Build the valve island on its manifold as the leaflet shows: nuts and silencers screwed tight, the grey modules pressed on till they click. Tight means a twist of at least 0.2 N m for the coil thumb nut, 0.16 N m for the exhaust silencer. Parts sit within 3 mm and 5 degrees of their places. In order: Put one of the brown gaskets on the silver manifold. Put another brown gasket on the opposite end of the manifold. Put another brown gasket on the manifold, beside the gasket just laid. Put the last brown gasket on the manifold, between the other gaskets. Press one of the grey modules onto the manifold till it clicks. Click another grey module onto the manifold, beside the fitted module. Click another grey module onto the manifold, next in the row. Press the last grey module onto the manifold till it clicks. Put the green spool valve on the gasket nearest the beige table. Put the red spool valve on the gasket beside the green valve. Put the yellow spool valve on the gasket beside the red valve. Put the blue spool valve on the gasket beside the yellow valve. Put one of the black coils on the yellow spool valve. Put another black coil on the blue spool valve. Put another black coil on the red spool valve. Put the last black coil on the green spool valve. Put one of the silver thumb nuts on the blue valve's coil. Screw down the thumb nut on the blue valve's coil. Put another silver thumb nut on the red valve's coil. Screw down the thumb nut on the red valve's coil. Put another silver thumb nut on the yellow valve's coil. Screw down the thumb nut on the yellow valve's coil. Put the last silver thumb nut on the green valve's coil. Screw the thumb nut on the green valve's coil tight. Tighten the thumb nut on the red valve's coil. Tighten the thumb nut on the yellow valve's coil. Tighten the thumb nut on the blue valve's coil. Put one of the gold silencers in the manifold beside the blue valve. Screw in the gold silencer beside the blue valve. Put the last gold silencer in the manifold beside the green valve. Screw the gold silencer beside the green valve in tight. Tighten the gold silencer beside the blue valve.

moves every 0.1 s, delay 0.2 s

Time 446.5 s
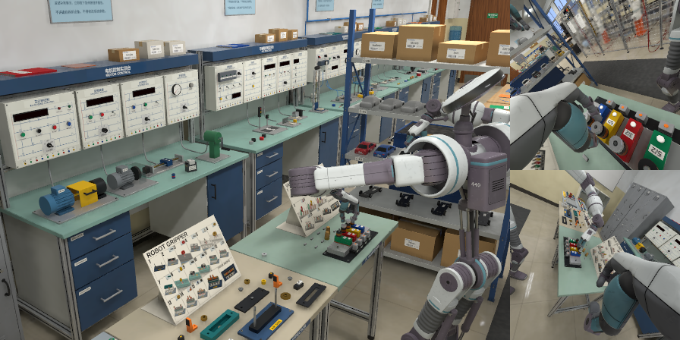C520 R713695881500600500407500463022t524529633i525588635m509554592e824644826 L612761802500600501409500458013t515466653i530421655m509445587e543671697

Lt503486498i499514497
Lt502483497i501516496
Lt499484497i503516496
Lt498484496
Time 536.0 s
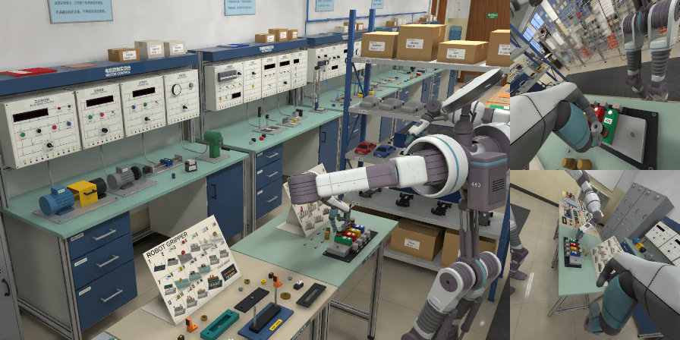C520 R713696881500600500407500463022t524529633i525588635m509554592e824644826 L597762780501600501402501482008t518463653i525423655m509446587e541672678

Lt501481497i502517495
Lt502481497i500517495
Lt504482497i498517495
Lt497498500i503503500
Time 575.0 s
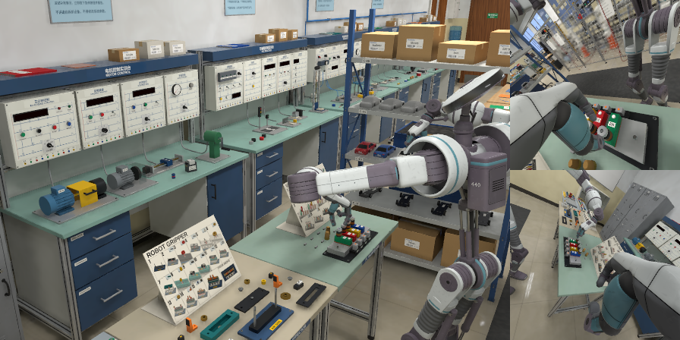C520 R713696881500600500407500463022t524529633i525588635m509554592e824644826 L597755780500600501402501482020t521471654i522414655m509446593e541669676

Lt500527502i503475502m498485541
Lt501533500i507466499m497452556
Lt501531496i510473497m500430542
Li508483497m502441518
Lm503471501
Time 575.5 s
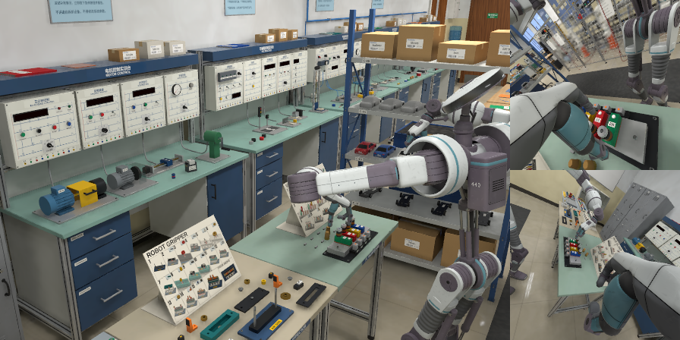C520 R713696881500600500407500463022t524529633i525588635m509554592e824644826 L597755780500600501402501482067t521495656i525387657m507430637e541669676

Lm502490499
hold
hold
hold
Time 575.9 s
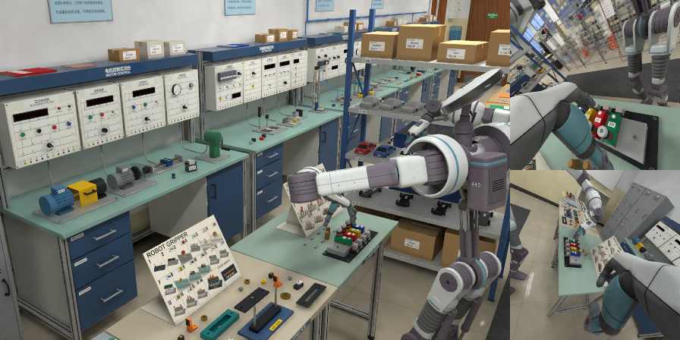C520 R713696881500600500407500463022t524529633i525588635m509554592e824644826 L597755780501600501402501482119t522514652i533372654m509372654e541669676

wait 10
L499501500499504500500t500495501i501501500m500501500
L499502500499508500500t500491501i501504500m500505500
L499503500499509501500t500489501i500507500m500508500
L499504500499508501500t499489500i500506499m500510500
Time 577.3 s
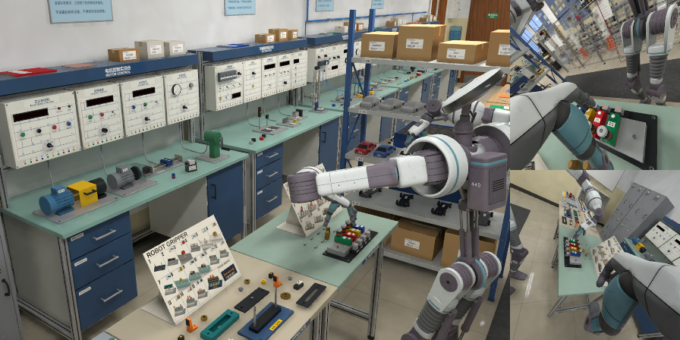C520 R713695881500600500407500463022t524529633i525588635m509554592e824644826 L597755780501600500401501486118t522511653i533374655m509371654e541670677

Lt499490500i500506498m500511500
Lt500489500i500506499m500511500
L500500499500500500500t500489500i500508500m500511500
Lt500489500i500509500m500511500
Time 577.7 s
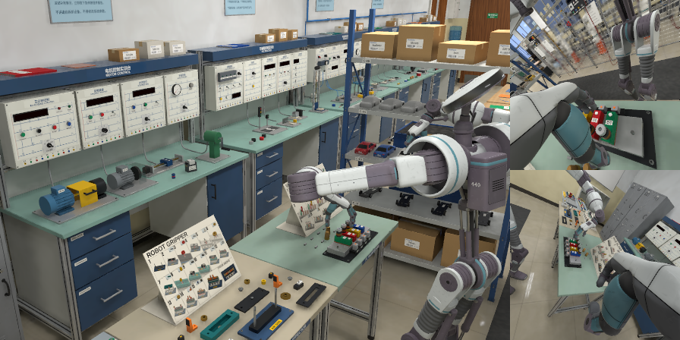C520 R713696881500600500407500463022t524529633i525588635m509554592e824644826 L597756780500600499400500495093t521497653i533384655m509384654e541671681

L500500500t500489500i500510500m500511500
Lt500489500i500511500m500511500e499496502
Lt500491500i500511500m500510500
Lt500492500i500511500m500510500
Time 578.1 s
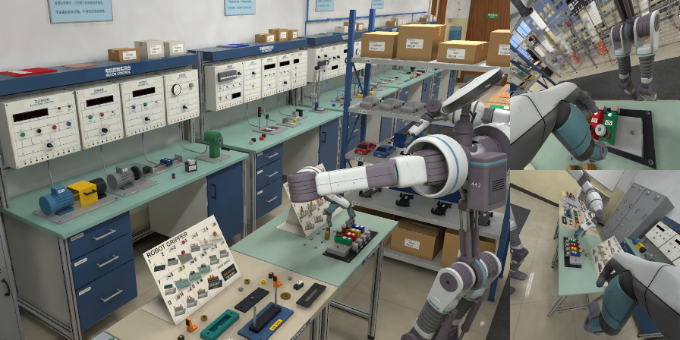C520 R713696881500600500407500463022t524529633i525588635m509554592e824644826 L597756780500600499400500495062t521481653i533398655m509400654e541670681

Lt500493500i500511500m500505500
Lt500499500i500505500m500505500
Lt500498500i500504500m500504500
Lt500499500i500501500m500501500
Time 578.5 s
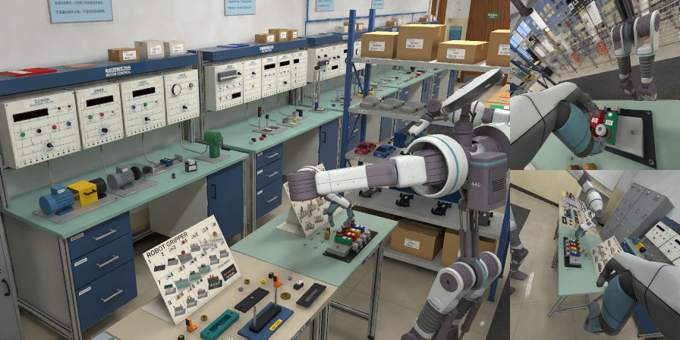C520 R713695881500600500407500463022t524529633i525588635m509554592e824644826 L597756780500600499400500495043t521473653i533410655m509409654e541670681

Lt501493499i500504499m500503499
Lt500499500i500501500m500501500
L501504500t500497500i500502500m500502500
L501508499t499502501i500499501m500500501
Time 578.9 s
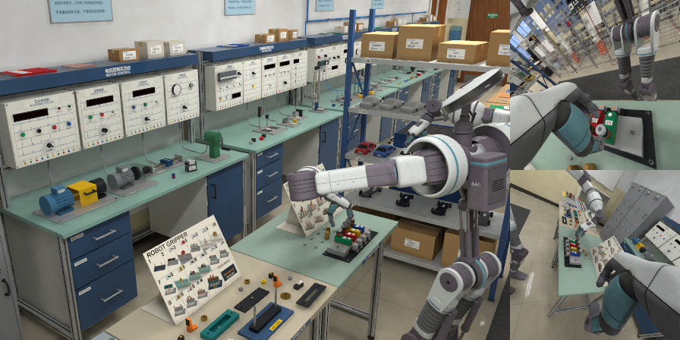C520 R713696881500600500407500463022t524529633i525588635m509554592e824644826 L597756780500600499400500495037t522470653i533413654m509412654e541670681

L501511499
L500510500501500500500t500502500
L500508500
L500506500
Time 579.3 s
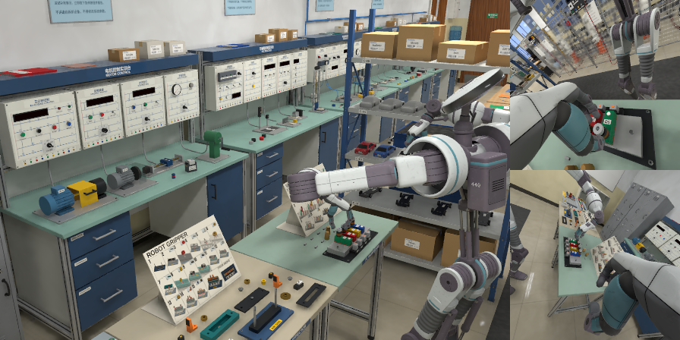C520 R713696881500600500407500463022t524529633i525588635m509554592e824644826 L597760780500600499400500495039t521471654i533412655m509412655e541671681

L500503500
hold
hold
Lt500496500i500505500m500504500
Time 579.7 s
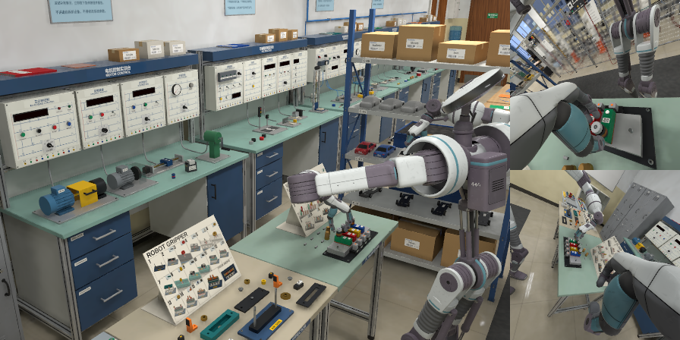C520 R713696881500600500407500463022t524529633i525588635m509554592e824644826 L597762780500600500400500495039t521472653i533412655m509412655e541672681

Lt500495500i500507500m500505500
Lt500495500i500507500m500505500
Lt500496500i500507500m500505500
Lt500496500i500507500m500505500
Lt500496500i500507499m500505500
